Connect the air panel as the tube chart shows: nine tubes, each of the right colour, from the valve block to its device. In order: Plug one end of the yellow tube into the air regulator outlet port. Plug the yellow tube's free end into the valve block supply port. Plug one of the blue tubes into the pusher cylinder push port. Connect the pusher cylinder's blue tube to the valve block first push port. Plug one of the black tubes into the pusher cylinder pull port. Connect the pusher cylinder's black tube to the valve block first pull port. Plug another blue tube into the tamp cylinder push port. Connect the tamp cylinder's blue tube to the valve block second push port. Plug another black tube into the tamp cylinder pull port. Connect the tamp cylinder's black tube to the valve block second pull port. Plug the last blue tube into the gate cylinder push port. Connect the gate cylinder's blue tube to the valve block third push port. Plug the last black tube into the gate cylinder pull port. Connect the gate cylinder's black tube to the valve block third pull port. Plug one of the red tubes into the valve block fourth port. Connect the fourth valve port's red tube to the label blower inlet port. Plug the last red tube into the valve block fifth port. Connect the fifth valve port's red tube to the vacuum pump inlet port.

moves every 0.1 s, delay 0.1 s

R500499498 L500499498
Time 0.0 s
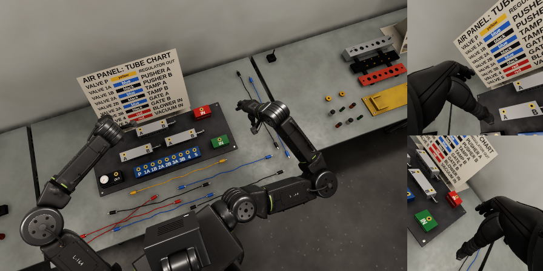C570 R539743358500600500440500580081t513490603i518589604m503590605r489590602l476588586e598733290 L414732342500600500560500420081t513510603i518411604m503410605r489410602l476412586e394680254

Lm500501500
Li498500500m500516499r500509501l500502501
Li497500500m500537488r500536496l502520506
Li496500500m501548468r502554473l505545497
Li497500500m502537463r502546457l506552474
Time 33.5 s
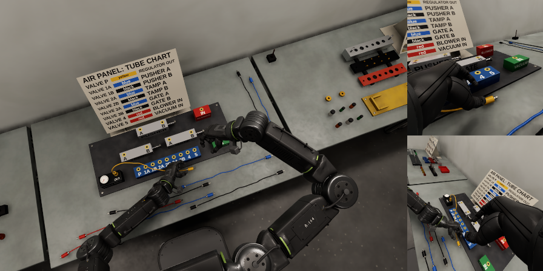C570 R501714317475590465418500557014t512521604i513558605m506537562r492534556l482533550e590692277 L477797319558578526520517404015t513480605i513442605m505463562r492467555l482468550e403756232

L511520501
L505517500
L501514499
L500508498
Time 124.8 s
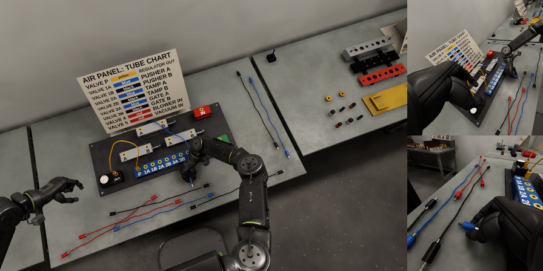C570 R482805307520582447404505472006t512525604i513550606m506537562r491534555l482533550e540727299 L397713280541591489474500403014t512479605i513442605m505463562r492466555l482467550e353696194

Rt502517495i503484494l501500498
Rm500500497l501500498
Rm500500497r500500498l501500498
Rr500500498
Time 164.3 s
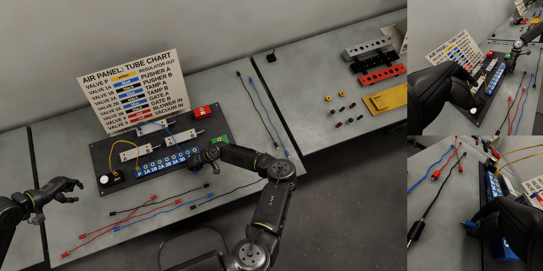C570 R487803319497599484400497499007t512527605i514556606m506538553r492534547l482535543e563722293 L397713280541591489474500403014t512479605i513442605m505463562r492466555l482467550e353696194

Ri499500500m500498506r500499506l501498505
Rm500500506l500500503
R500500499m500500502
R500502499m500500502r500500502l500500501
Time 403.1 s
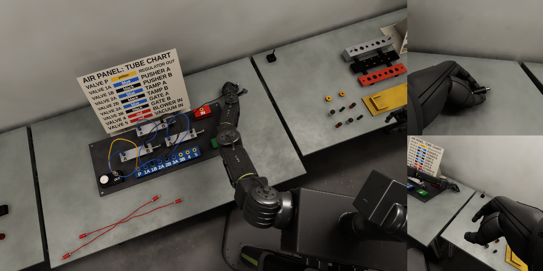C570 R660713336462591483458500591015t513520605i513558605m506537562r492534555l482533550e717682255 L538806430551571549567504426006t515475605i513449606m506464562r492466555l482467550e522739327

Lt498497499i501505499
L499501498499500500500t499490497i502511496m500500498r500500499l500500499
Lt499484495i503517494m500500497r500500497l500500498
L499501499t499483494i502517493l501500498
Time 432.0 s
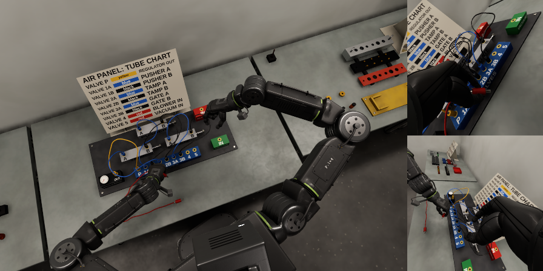C570 R505713338485591461407500536015t513520605i513558605m506537562r492534555l482533550e603682320 L455781309501600502487502401004t511473604i515452606m505462553r492465547l482466543e400717233

L531499517507522525500r500500501
L532500517509522524500m500500501l501500501e526496539
L533502516510522524500t501492498
L533502517512522523500t500492498i501507498r500500501l501501501
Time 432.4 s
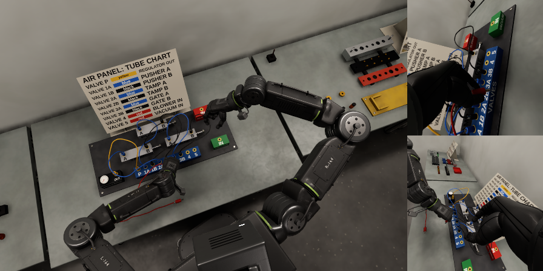C570 R505713338485591461407500536015t513520605i513558605m506537562r492534555l482533550e603682320 L465780317471594515459501409005t512475604i513452605m505462553r492464548l482465543e410715250

L534503518513522523500
L535505520515522522500
L534508523515521520500t500490498i502509497
L523513527512515515500t500489497i502511496r500500499e529508520
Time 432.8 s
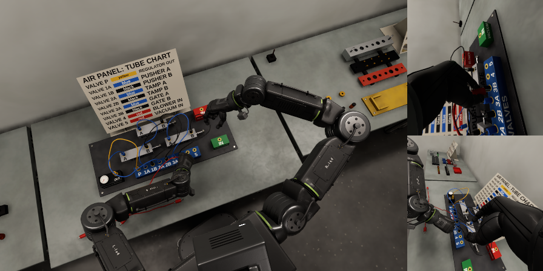C570 R505713338485591461407500536015t513520605i513558605m506537562r492534555l482533550e603682320 L475781324455582534439500420005t512474604i513451606m505462554r492464548l482466544e418716258

L511517529508509509500t500488496i502513495m500500499l500499499
L499516528t501486496i502514495
L493512523502501501500t501485495i502515494
L492507514t502484495i503515494
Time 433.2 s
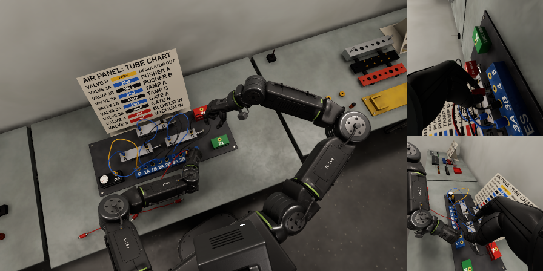C570 R505713338485591461407500536015t513520605i513558605m506537562r492534555l482533550e603682320 L481786334450571550429499430004t510474604i513452605m505462553r492464548l482465543e427719263

L496503506
Lt501486496i502513495
Lt501491497i500508497r499499499
Lt502493498i500507498
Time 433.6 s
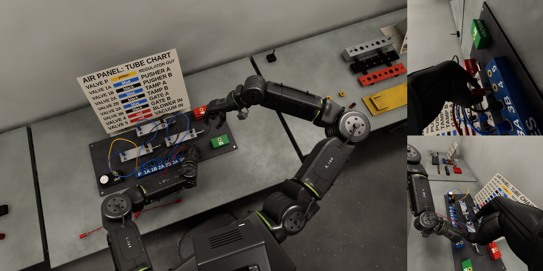C570 R505713338485591461407500536015t513520605i513558605m506537562r492534555l482533550e603682320 L479787338450571550429500430004t509474604i514452605m505462553r492464548l482465543e428720264

L499499499m500500501r500500501l500500501
hold
Lt501492498l500501501
L499499498
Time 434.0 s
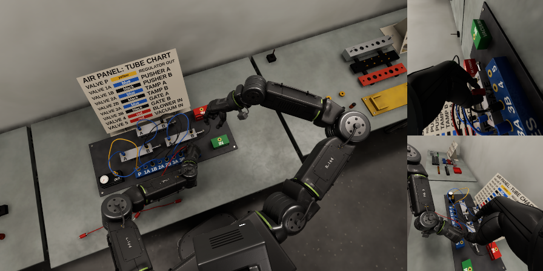C570 R505713338485591461407500536015t513520605i513558605m506537562r492534555l482533550e603682320 L479787338450571550429500430005t510474604i514452606m505462554r492464548l482465544e428720264

hold
hold
hold
hold
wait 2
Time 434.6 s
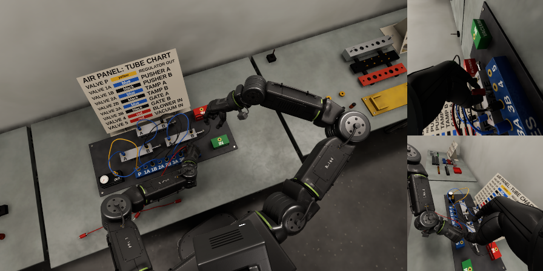C570 R505713338485591461407500536015t513520605i513558605m506537562r492534555l482533550e603682320 L479787338450571550429500430005t510474604i514452606m505462554r492464548l482466544e428720264

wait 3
L500501498503500496500
L500503498507500492500
L500505497509500489500
L499505497510500489500i501508497m500500501
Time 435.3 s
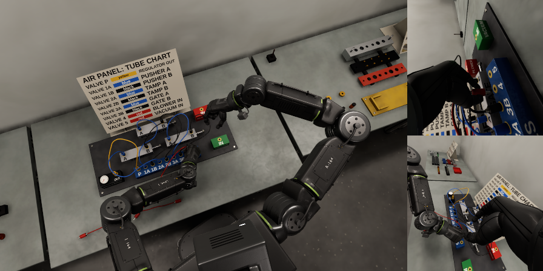C570 R505713338485591461407500536015t513520605i513558605m506537562r492534555l482533550e603682320 L479788338454571553429506430005t510474604i514452606m505462554r492464548l482466544e427722262

L499505498507500492500t501490497i501510496
L499506499t501492498i501508497
L500506499
L500505499i501507498
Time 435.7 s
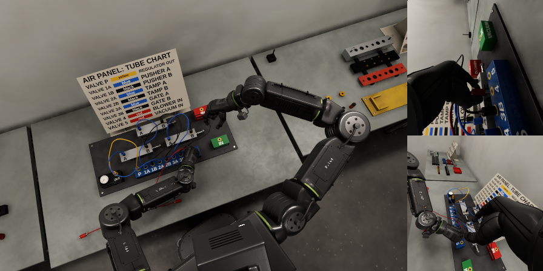C570 R505713338485591461407500536015t513520605i513558605m506537562r492534555l482533550e603682320 L479790338460571558430517430004t509474604i514452605m505462555r492464548l482466544e425729257

L500504498
L500503498
hold
hold
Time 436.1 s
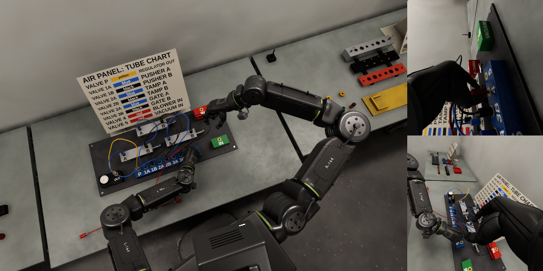C570 R505713338485591461407500536015t513520605i513558605m506537562r492534555l482533550e603682320 L479792338460571558430518430004t509474604i513451606m505462555r492464548l482466544e425730257

Li501509497
Lt503490497i502510496m500500499
Lt503489497i502512496r500500499l500499499
L499500499t503487496i502513495
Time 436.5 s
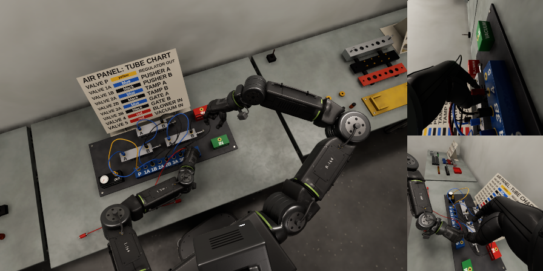C570 R505713338485591461407500536015t513520605i513558605m506537562r492534555l482533550e603682320 L479792338460571558430517430004t509474604i514452605m505462554r492464548l482466544e425730257

L499501499t503485496i502515494m500500499
L499502498i503516493
L499504498
L499504498t504485495e502500501
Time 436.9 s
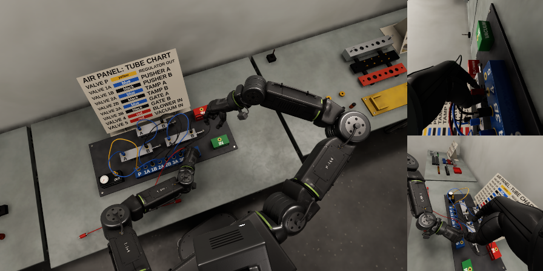C570 R505713338485591461407500536015t513520605i513558605m506537562r492534555l482533550e603682320 L479792338460571558430518431003t508473604i514452605m505462553r492464548l481465543e426730257

L499504498i503515494e502500501
Le501500501
hold
L499502498
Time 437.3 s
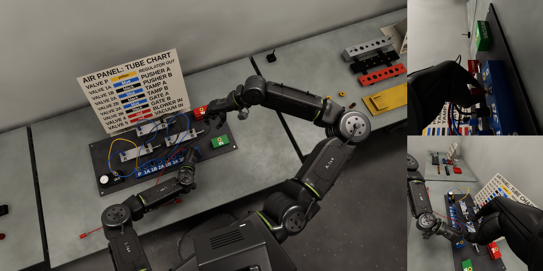C570 R505713338485591461407500536015t513520605i513558605m506537562r492534555l482533550e603682320 L479793337460571558430518430002t508472603i517452606m505462553r492464548l481465543e426730257

Lt506487496r500499499
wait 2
L499500499
hold
L500499499t505491498i498511496m500500502r500501501l500500501
L500500499t505500500i497501498m500501506r500502505l500501502
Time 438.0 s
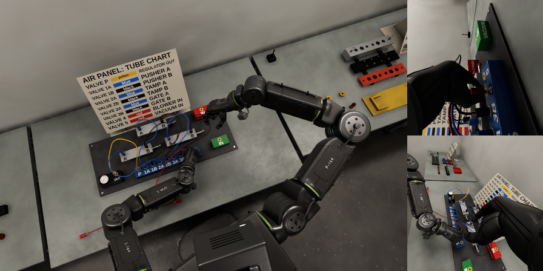C570 R505713338485591461407500536015t513520605i513558605m506537562r492534555l482533550e602682320 L479793338460571558430518430002t508472603i517452606m505462553r492463547l481465543e426730257

Lt505505501i497493500l501502506
Lt505505501i498491500l501502504
Lt503504500i498491500m500500502
Li499496500m500500502r500500502l500500501
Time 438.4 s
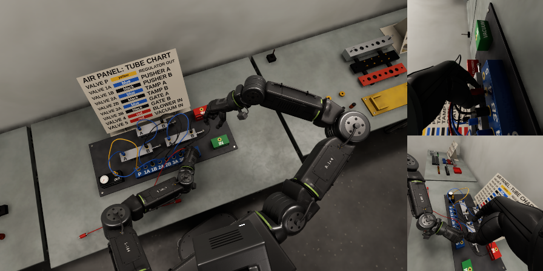C570 R505713338485591461407500536015t513520605i513558605m506537562r492534555l482533550e603683320 L479793338460571558430517430010t513477605i513445605m505463559r492465552l482467548e426730257

Lt500501500l500500501
L500498499i500501500m500500502
L500493499498500502500m500500502r500500502l500500501
L500487500495500505500l500500501
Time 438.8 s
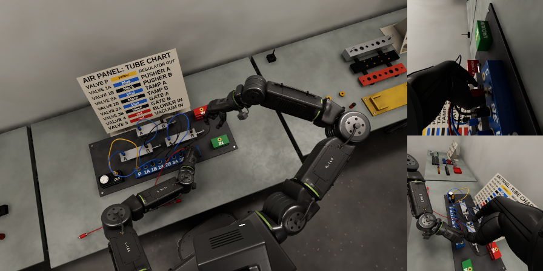C570 R505713338485591461407500536015t513520605i513558605m506537562r492534555l482533550e603682320 L479793338460571558430517430013t513479605i513442605m506464561r492465553l482467549e426730257

L500483500492500508500
L500482499491500509500r500501501
L500487499
hold
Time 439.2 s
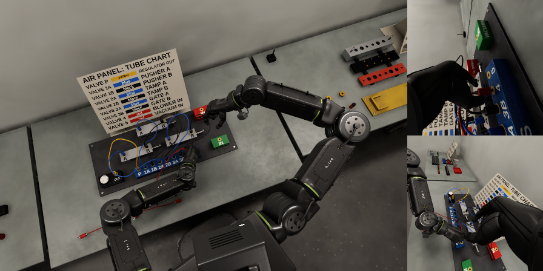C570 R505713338485591461407500536015t513520605i513558605m506537562r492534555l482533550e603682320 L479789338455572553429507430013t513478605i513443605m506464562r492466555l482467549e426724261

L500497498499500501500
hold
hold
hold
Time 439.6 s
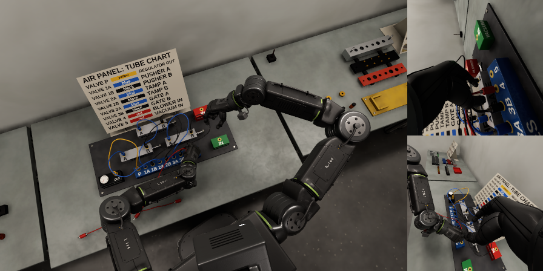C570 R505713338485591461407500536015t513520605i513558605m506537562r492534555l482533550e603682320 L479787338453572551429503430013t513478605i513443605m506464562r492466555l482467549e427721262

hold
hold
L500499499
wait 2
L499499500t500498500i500501500e501496502
L498499500t500492498i501507498m500500499r500500499
L497499500t500498500i500502500m499500500r499500500
L498499499t499496500i500504500
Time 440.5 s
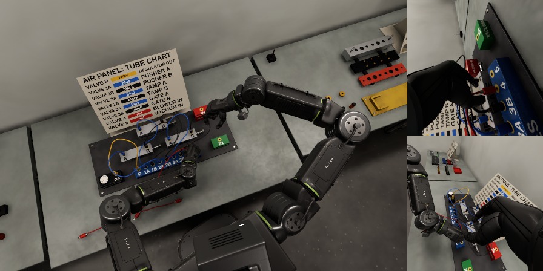C570 R505713338485591461407500536015t513520605i513558605m506537562r492534555l482533550e603682320 L479787338453572551429503430007t513475604i513446604m506464562r492466555l482467549e427720263

Lm500500501r500500501
Lt500497500i500503500
Lt500496500i500504500
Lt500496500i500504500
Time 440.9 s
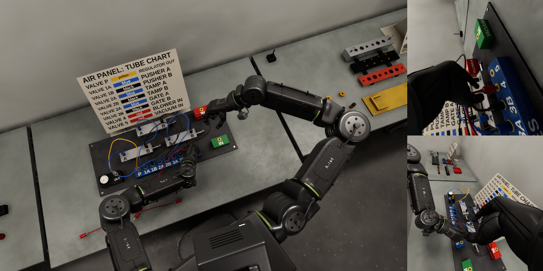C570 R505713338485591461407500536015t513520605i513558605m506537562r492534555l482533550e603682320 L479787338453572551429503430004t512472604i513448605m505464562r492467556l482467550e427720263

Lt500496500i500504500
Lt500496500i500504500
Lt500495500i500504500
Li500504500
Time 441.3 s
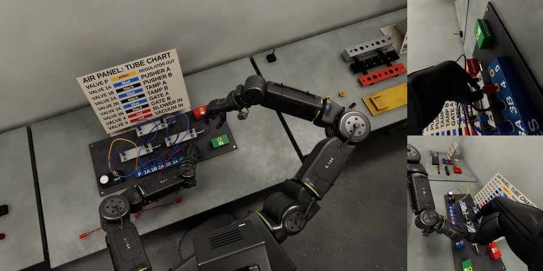C570 R505713338485591461407500536015t513520605i513558605m506537562r492534555l482533550e603682320 L479787338453572551429503430000t512468605i513453605m505464563r492466556l482467550e427720263

Lt500495500i501505500
Lt500494499i501506499
Lt500492499i501506498
Li500504499
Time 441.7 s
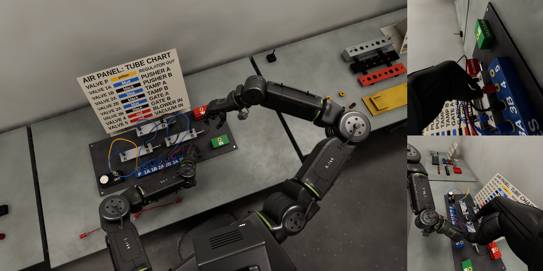C570 R505713338485591461407500536015t513520605i513558605m506537562r492534555l482533550e603682320 L479786338453572551429503430000t512467606i514454606m505464563r492466556l482467550e427720263

Lt501485495i502514495m500500499r500500499
Lt503477490i505524490m500500497r500500497l501500498
Lt504469486i507531484
Li506530484m500500497
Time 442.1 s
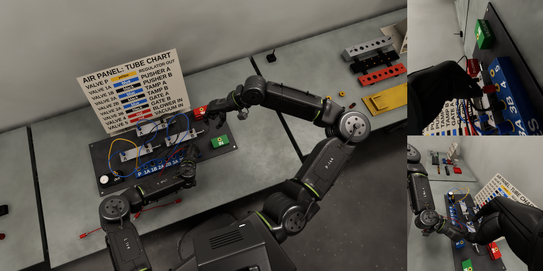C570 R505713338485591461407500536015t513520605i513558605m506537562r492534555l482533550e603682320 L479786338453572551429503430000t512466606i514455606m505464561r492466554l482467549e427720263

L499503499m500500497r500500498l500500498
L499505498r500500498
L499506498m500500497r500500498l500500498
L499507497r500500498l501499498
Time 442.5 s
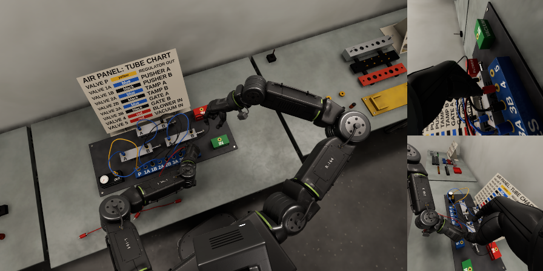C570 R505713338485591461407500536015t513520605i513558605m506537562r492534555l482533550e603682320 L479787338453572551429503430000t513464606i514456606m505463558r492467552l482467547e427720263

L498507498m500500497r500500498
L498508498r500500498l500499498
L497508498m500500498r500499498
L498508498m500499498
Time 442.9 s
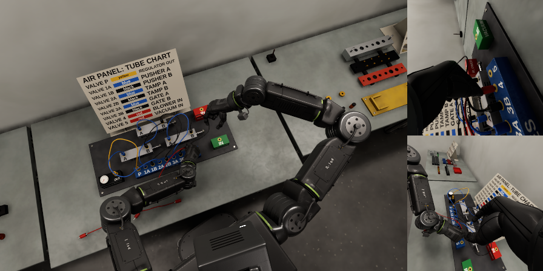C570 R505713338485591461407500536015t513520605i513558605m506537562r492534555l482533550e602682320 L479788338453572551429504430000t513464606i514456606m505463555r492467550l483466545e427721262

L498507499l500499499
L498507499r499499499
hold
hold
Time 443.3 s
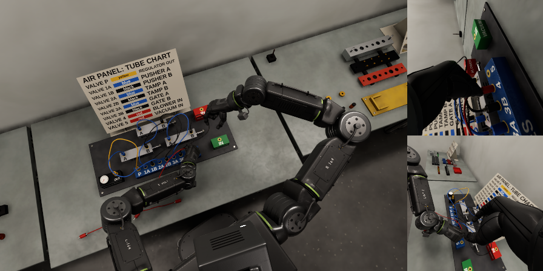C570 R505713338485591461407500536015t513520605i513558605m506537562r492534555l482533550e602682320 L479789338453571551429504430000t513464606i514456606m505462553r492466548l482465543e427722262

L498505499r500499499
hold
Lr500499499
hold
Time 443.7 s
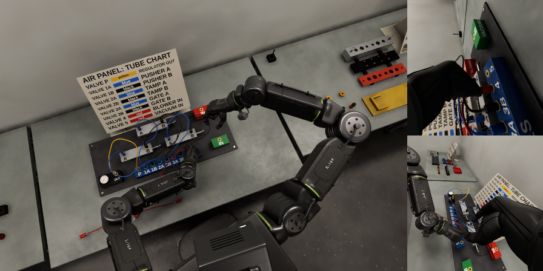C570 R505713338485591461407500536015t513520605i513558605m506537562r492534555l482533550e602682320 L478789337453572551429504430000t510463605i514456606m505462553r491464547l482465543e427723262

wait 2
L499500500
L500496501t505472487i505527485
L500495501t504480491i504520490m500500502r500500501l500501501
Lt503495497i501505497m500500504r500501503l500501502
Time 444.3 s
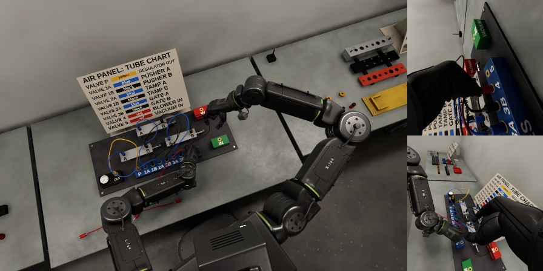C570 R505713338485591461407500536015t513520605i513558605m506537562r492534555l482533550e602682320 L478789338453572551429503430000t511464605i514457606m505462553r491464547l482465543e427722262

Lt502506499i499495500m500501507r500502507l501502506
Lt502507499i499493500m500500506r500501504
Lt501507499i498491501m500500505l500501504
Li499495500m500500503r500500502l500501502
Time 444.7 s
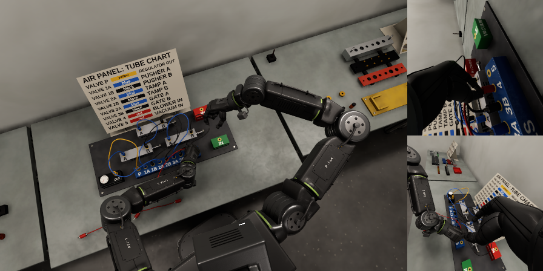C570 R505713338485591461407500536015t513520605i513558605m506537562r492534555l482533550e603682320 L478788338453572551429503429000t513469605i514454605m505463559r492466552l482467548e427722262

Lt500501500i500499500l500500501
L501498498t500503500i500498500r500501502
L505489491t500507500i500493500r500500502l500500501
R498501497 L508477482t500507500e493487501
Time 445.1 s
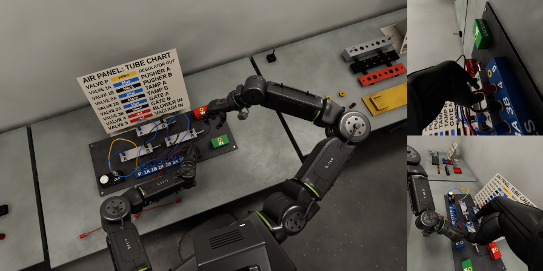C570 R505713338485591461407500536015t513520605i513558605m506537562r492534555l482533550e603682320 L479788338453572551429503430004t513473604i513449605m505463562r492466554l482467550e427721262

R491508490 L502465472497498497500e483478497
R482517482 L491457465494495494500e473470491
R473528475499501500500 L477453463491491490500e463464482
R466535470498503501500 L466453463489489488500
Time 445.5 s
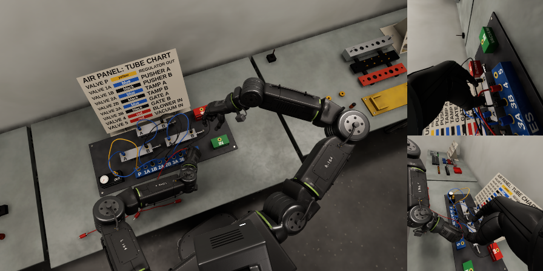C570 R502716335485591461407500536015t513520605i513558605m506537562r492534555l482533550e600682322 L479777329454576547431503427014t513479604i513443605m505463562r492466556l482467550e418713260

R462539466497505502500 L459454464487488485500
R461542464496506503500 L456455465486487483500
R461542464495507503500 L455455465486486481500
R461543464495508503500 L455455466486485480500
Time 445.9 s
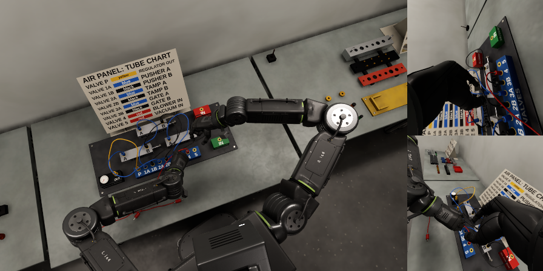C570 R489730325481589458409500541015t513520605i513558605m506537562r492534555l482533550e591681328 L466762317463588530442503418014t513479604i513442605m505463562r492466556l482467550e404701247

R461543463495509504500e455510522 L455456465487484479500e469465442
R461543462495509504500 L454456465487484478500
R460542462494509505500 L454456465489484477500
R460542463494509506500 L454456465490484476500
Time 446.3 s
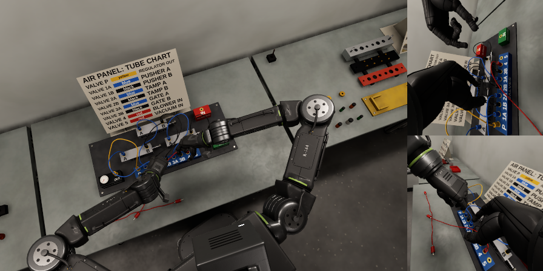C570 R476744314475586455413500549015t513520605i513558605m506537562r492534555l482533550e576686335 L451748305482598511458502409014t513479604i513442605m505463562r492466556l482467550e394690227

R460542463494510506500 L454456465491484476500
R460542464495510506500 L454456465492485476500
R461542465495510506500 L455457464493485477500
R461542465495510506500e459568488 L455457464494486477500
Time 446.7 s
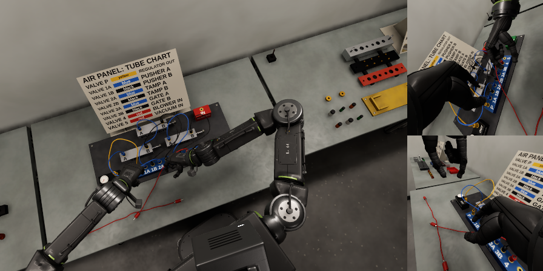C570 R462758302466581453418499557015t513520605i513558605m506537562r492534555l482533550e562707337 L436734294508600500476502403014t513479604i513442605m505463562r492466556l482467550e390687203

R461543465495510506500e460566482 L455458464495486478500
R461543465495510506500e460563476 L456458465497487480500
R461543465496510506500 L460462468498489482500
R462543466496509505500 L466467472499491485500
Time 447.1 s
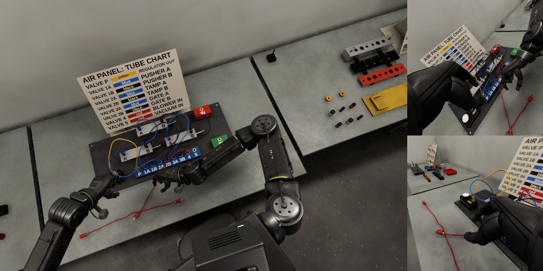C570 R448773290456576452424498565015t513520605i513558605m506537562r492534555l482533550e549728330 L422720282532595498492501400014t513479604i513442605m505463562r492466556l482467550e392688185

R466542468497508504500 L478477481
R470541472497507504500e474543463 L489488490499497495500
R477538478498506503500
R483534485
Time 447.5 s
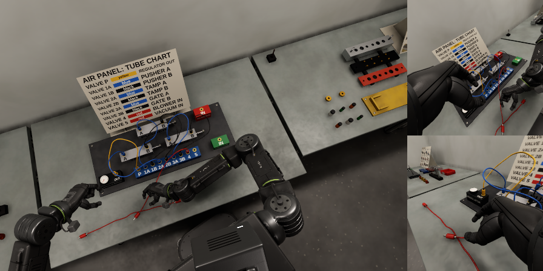C570 R437785281450572453429497571015t513520605i513558605m506537562r492534555l482533550e541741321 L414713276542591500498501400014t513479604i513442605m505463562r492466556l482467550e393689180

R491523492 L502499500
R497512496
R500503499500501501500
R502501500
